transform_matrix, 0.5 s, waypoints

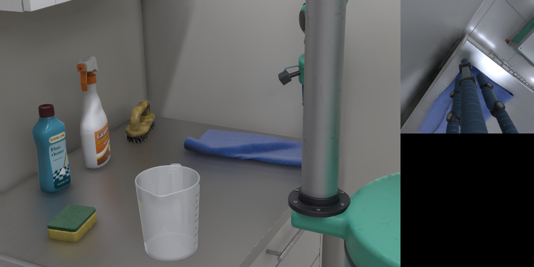R 658 437 47, 12 2 -99, -18 -98 -4, 38. Camera -871 -58 668, 82 45 -36, 47 -88 -3
matrix: 0.977 -0.179 0.116 0.658 -0.183 -0.983 0.022 0.437 0.110 -0.043 -0.993 0.047; gripper: 0.038

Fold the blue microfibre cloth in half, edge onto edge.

matrix: 0.986 0.162 0.039 0.620 0.162 -0.987 0.019 0.634 0.042 -0.012 -0.999 0.063
